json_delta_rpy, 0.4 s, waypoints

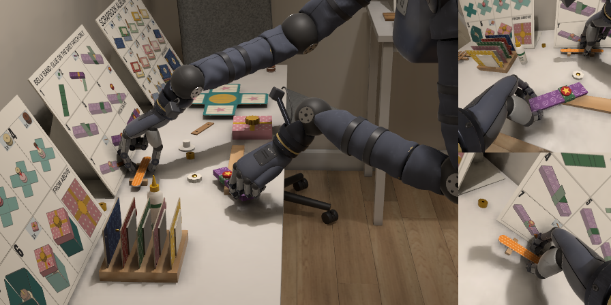R 666 -51 21, 3 0 -100, 100 0 3, 26, tips 15 26 124, 23 67 125, 6 67 125, -10 40 66, -22 39 60. L 426 83 28, 19 -38 -90, -84 -53 5, 16, tips 14 -26 124, 15 -68 125, 6 -45 63, -10 -43 56, -22 -42 51. Camera 341 1471 740, 8 -91 -41, -100 -7 -3

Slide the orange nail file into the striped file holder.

{"right": {"position": {"x": 0.0, "y": -0.1, "z": 0.1}, "grip": 0.14, "thumb": {"thumb_x": 0.0, "thumb_y": 6.0, "thumb_z": 0.0}, "index": {"index_x": 0.0, "index_y": -7.0, "index_z": 0.0}, "middle": {"middle_x": 0.0, "middle_y": -8.2, "middle_z": 0.0}, "ring": {"ring_x": -0.2, "ring_y": 0.2, "ring_z": -0.1}, "little": {"little_x": 0.2, "little_y": 0.0, "little_z": 0.1}}, "left": {"grip": 0.01, "thumb": {"thumb_x": 0.2, "thumb_y": -8.0, "thumb_z": -1.5}, "index": {"index_x": 1.1, "index_y": 8.2, "index_z": -1.8}, "middle": {"middle_x": 0.0, "middle_y": 0.8, "middle_z": -0.3}, "ring": {"ring_x": -0.1, "ring_y": -0.2, "ring_z": -0.2}, "little": {"little_x": 0.6, "little_y": 0.9, "little_z": 0.7}}}
